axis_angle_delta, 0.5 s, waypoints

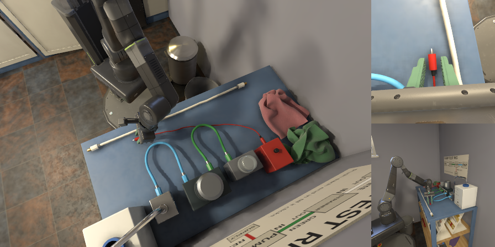R 429 -251 17, -24 -35 -91, -83 55 0, 26. Base. Camera 727 -316 785, -23 28 -93, 77 64 0

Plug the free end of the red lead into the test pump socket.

position: -0.1 -0.1 1.0; rotation: -0.07 -0.96 0.28 0.1; gripper: 0.0
base: 0.0 0.0 0.0
